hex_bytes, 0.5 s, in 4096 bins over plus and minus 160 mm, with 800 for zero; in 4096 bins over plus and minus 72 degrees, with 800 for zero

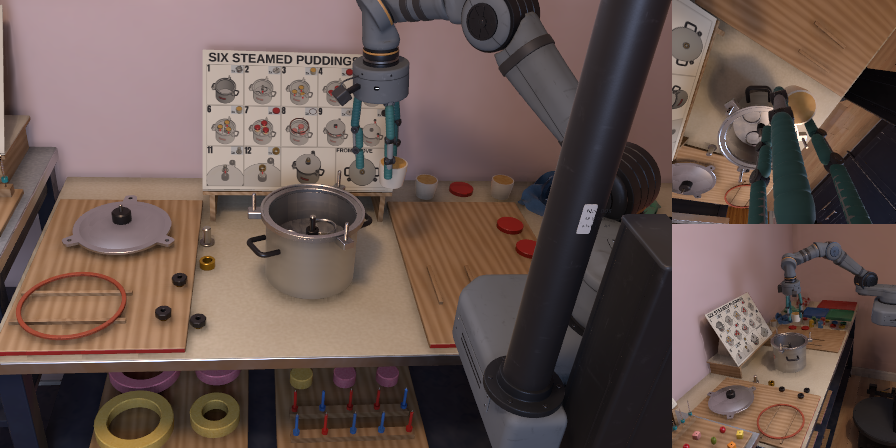R 125 617 1190, 9 100 -1, 98 -9 -19, 62. Base. Camera 864, 4 54 84, 100 -7 0

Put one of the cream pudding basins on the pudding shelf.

54744D7C98017CAA078DA800800800
